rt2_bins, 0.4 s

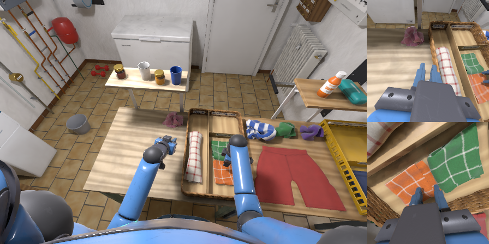R 467 -200 64, 0 0 -100, 96 -28 0, 32. L 504 106 188, 72 -19 -67, -26 -97 0, 17. Base. Head 6 54. Camera 103 7 917, 58 6 -81, 10 -99 0

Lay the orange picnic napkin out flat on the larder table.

0 128 118 129 128 128 73 168 128 128 128 128 128 128 209 128 128 128 128 128
